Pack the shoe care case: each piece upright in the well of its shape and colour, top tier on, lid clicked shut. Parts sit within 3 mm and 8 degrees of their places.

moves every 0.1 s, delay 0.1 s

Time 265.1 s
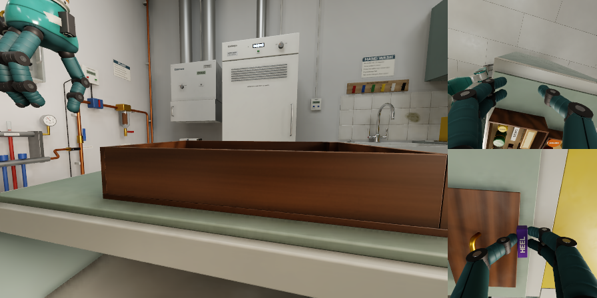C505 R637498326500600501600500492014t500484645i512515646m488515647e633447251 L430487323500600500505500600051t500535646i512467647m488467647e382452271

R467499512500483499500
R465500512500483500500
R466500512500484500500
R466500513500484500500
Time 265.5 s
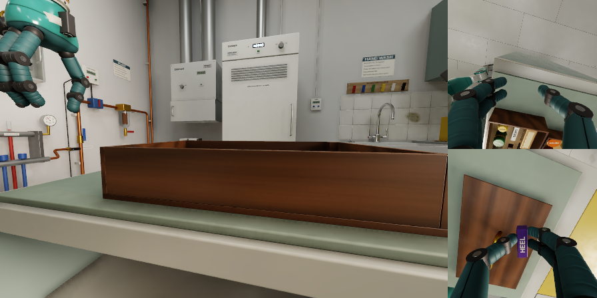C505 R623497331501600501598498518014t500484645i512515646m488515647e632449257 L430487323500600500505500600051t500535646i512467647m488467647e382452270

R465501514501483500500
R466501514501483500500e495503519
R466500514500483500500e493502521
R466499513500484500500
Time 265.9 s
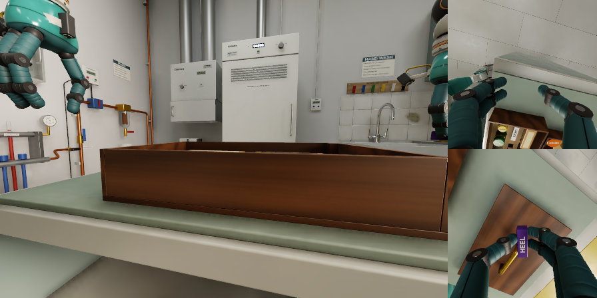C505 R607498337501600502591498542014t500484645i512515646m488515647e630451266 L430487323500600500505500600051t500535646i512467647m488467647e381451270

R466500512500484500500
R466500512501483500500
R466501512501483499500
R466500512501484499500
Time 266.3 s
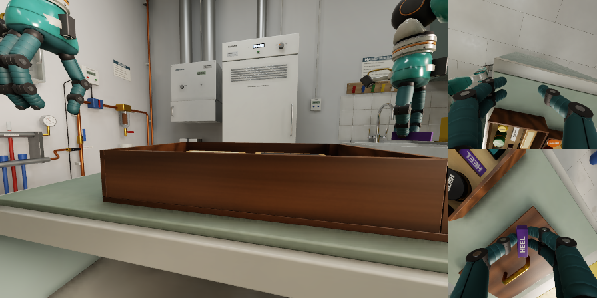C505 R592498343502600503577497564014t500484645i512515646m488515647e625454276 L430487323500600500505500600051t500535646i512467647m488467647e381452270

R466500513500484500500e485502523
R466500513500483500500
R466500513501483500500
R467501513501484500500
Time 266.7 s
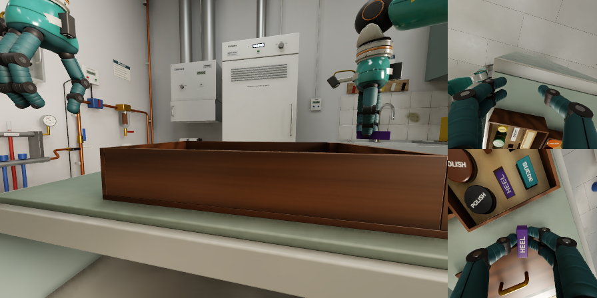C505 R577498349501600504558496581014t500484645i512515646m488515647e618455286 L430487323500600500505500600051t500535646i512467647m488467647e382452270

R466501514501484499500
R466500513501483499500
R467500511500483500500
R471505510500485500500
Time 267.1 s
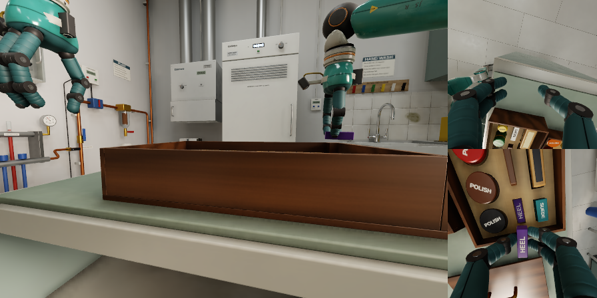C505 R562498354501600505535495593014t500484645i512515646m488515647e609457296 L430487323500600500505500600051t500535646i512467647m488467647e382452270

R476511508501488500500
R486517505501493500500
R495521502
R499518501500500500500
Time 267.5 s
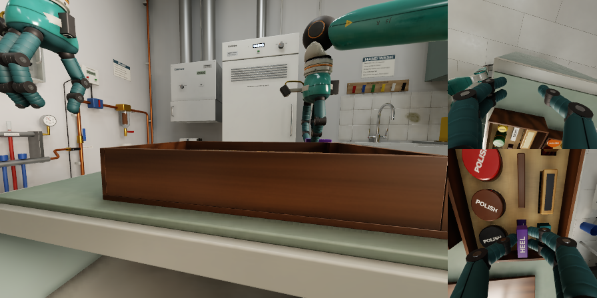C505 R555505357501600506524494597014t500484645i512515646m488515647e606460300 L430487323500600500505500600051t500535646i512467647m488467647e382452270

R500511501
R500505500
hold
R501500500
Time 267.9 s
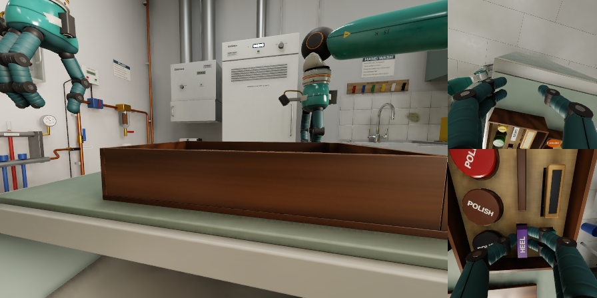C505 R555508357501600506524494597014t500484645i512515646m488515647e606461300 L430487323500600500505500600051t500535646i512467647m488467647e382452270

hold
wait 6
R500502500500501500500
R499504499
R499504499500501500500
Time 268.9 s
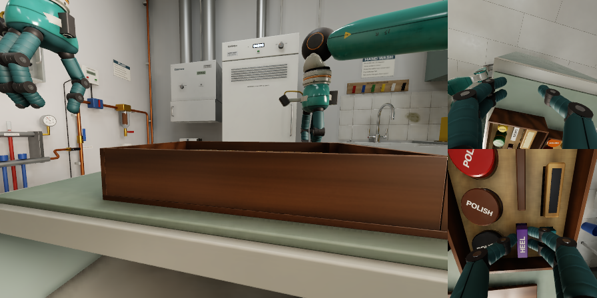C505 R555509357501600506525494597014t500484645i512515646m488515647e606462300 L430487323500600500505500600051t500535646i512467647m488467647e381452270

R500503500
R500503501
R500503501
R500504500
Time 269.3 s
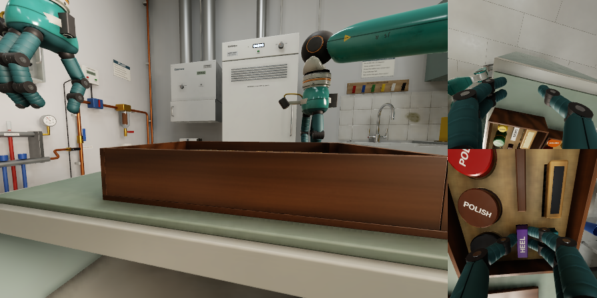C505 R555510357501600506526494596014t500484645i512515646m488515647e606462300 L430487323500600500505500600051t500535646i512467647m488467647e381452270

R500504499
hold
hold
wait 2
Rt500504498i500497499m500496498
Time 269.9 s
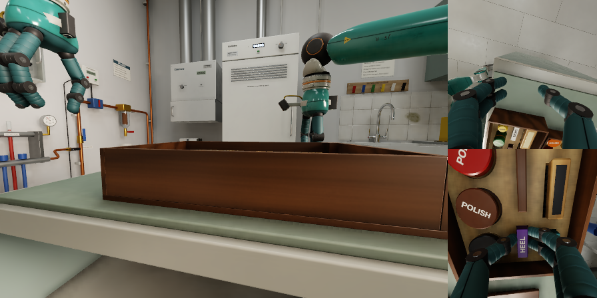C505 R555511357501600506526494596014t500484645i512515646m488515647e606463300 L430487323500600500505500600051t500535646i512467647m488467647e382452270

Rt500501500i500499500m500499500
Rt500499500i500501500m500501500
Rt500497500i500502500m500503500
Rt500496500i500503500m500503500
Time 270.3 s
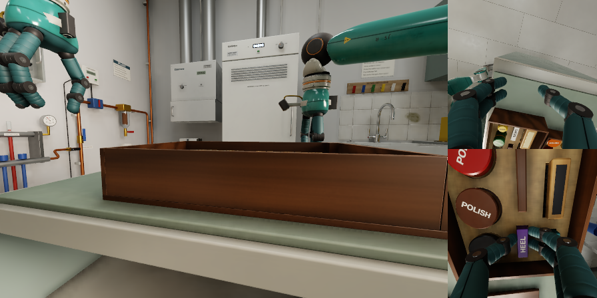C505 R555511357501600506526494596017t500483645i512517647m488517647e606463300 L430487323500600500505500600051t500535646i512467647m488467647e382452270

hold
Rm500501500
Rt500498501
Rt500498501
Rt500497501
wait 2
R500497500
R499492500i500499500m500499500
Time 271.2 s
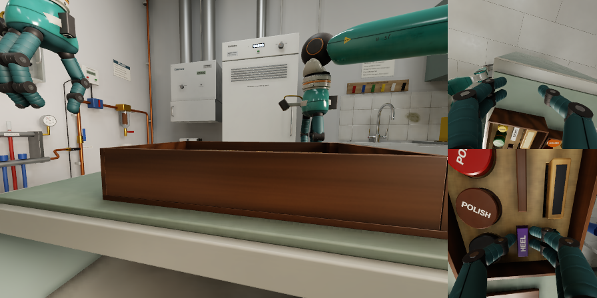C505 R555511357501600505526494596022t500480645i512519647m488518647e606463300 L430487323500600500505500600051t500535646i512467647m488467647e381452270

R497486501500501500500t500503499i500496499m500496499
R496483502500503500500t500507498i500494498m500494498
R496487502500508500500t500501500i500498500m500499500e494492502
R497494501500514500500t500499501i500501501m500502501
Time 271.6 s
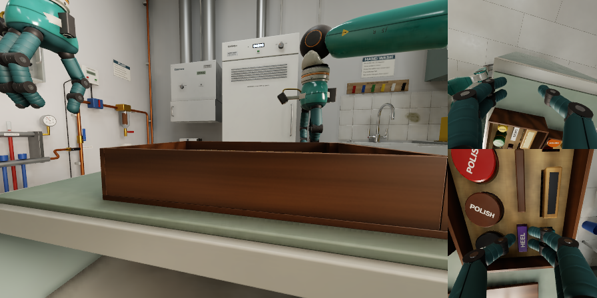C505 R554505357501600505529495595015t500483644i512515646m488514646e604460301 L430487323500600500505500600051t500535646i512467647m488467647e381452270

R498497501499517501500t500498501i500502501m500503501
R498498501499517501500
R497497501500517500500
R497497501500518500500
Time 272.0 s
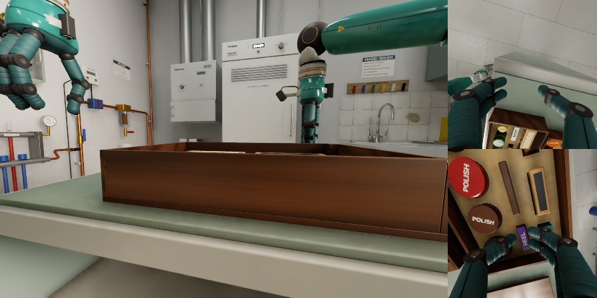C505 R553504358502600504552496585019t500481645i512517647m488517647e602460302 L430487323500600500505500600051t500535646i512467647m488467647e381452270

R497498501500518501500
R496498501500517501500
R496498501500517501500
R496498501499517500500
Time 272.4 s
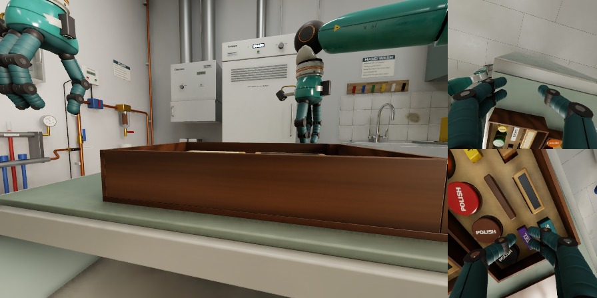C505 R552503358502600503573496568019t500481645i512517647m488517647e601459303 L430487323500600500505500600051t500535646i512467647m488467647e381452270

R496498501499517500500
R496498501500518501500
R497499501500518501500
R497498501500517500500
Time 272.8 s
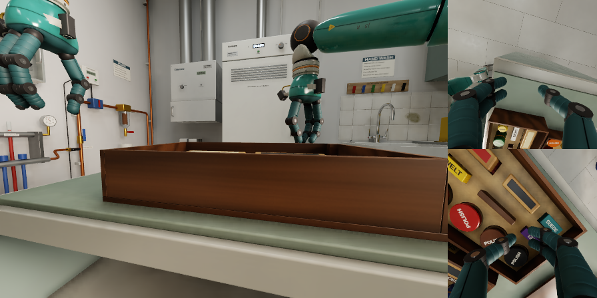C505 R550502358501600502589498546019t500481645i512517647m488517647e599459304 L430487323500600500505500600051t500535646i512467647m488467647e381452270

R496498502500517500500
R496499502500517501500
R496499501499517501500e496496500
R497499501499517501500
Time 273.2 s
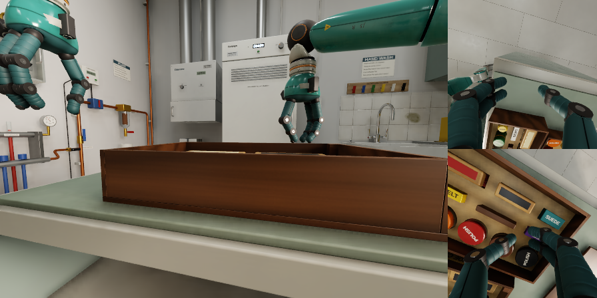C505 R548502359501600501598499521019t500481645i512517647m488517647e597458305 L430487323500600500505500600051t500535646i512467647m488467647e382452270

R497499501500518500500
R497498502500518500500
R496499502500517500500
R496500501500517501500
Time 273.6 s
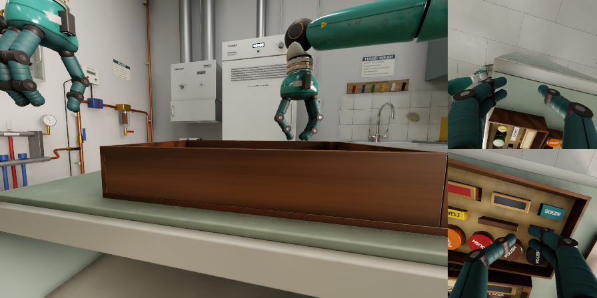C505 R547500360501600500600499493019t500481645i512517647m488517647e596457306 L430486323500600500505500600051t500535646i512467647m488467647e382452271

R496500501500517501500
R496499501499517500500
R496499502499517500500
R496500502499517500500
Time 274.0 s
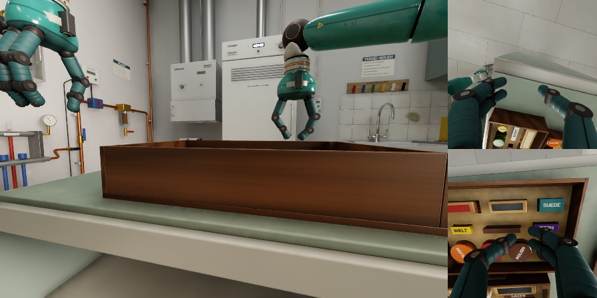C505 R545500360500600499595500467019t500481645i512517647m488517647e594457307 L430486323500600500505500600051t500535646i512467647m488467647e382452271

R496500501499517499500
R496500501499517499500
R496500501499518499500
R496500501499518499500
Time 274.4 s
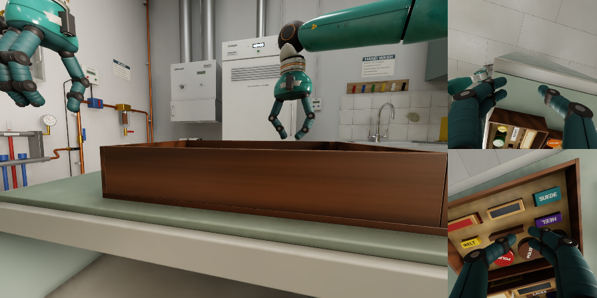C505 R543500361501600498583498444019t500481645i512517647m488517647e591457308 L430486323500600500505500600051t500535646i512467647m488467647e382452270

R496500501499517500500
R497500501499517500500
R497500501499517499500
R496500501499517499500
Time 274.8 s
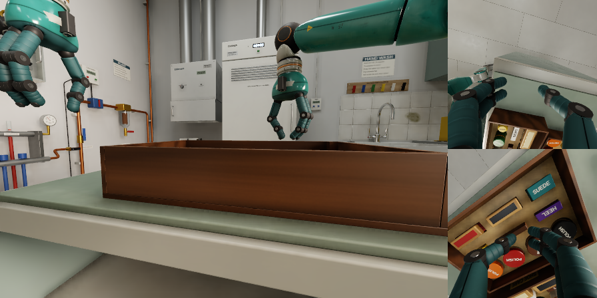C505 R542500361501600496564496424019t500481645i512517647m488517647e589456309 L430486323500600500505500600051t500535646i512467647m488467647e382452271

R495501502499517499500
R496501502499517500500
R496500502499518500500
R496500501499518499500
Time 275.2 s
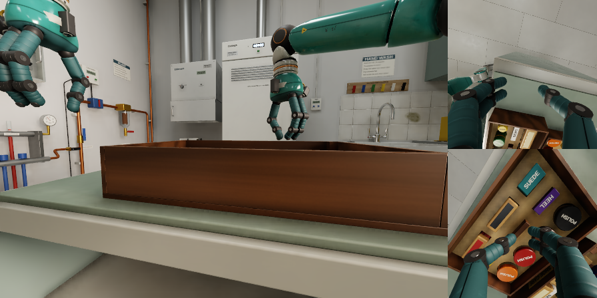C505 R540500362500600494542494409019t500481645i512517647m488517647e587456310 L430486323500600500505500600051t500535646i512467647m488467647e382452271

R496501501499517499500
R496501502499517500500
R496501501499517500500
R496501501499517499500
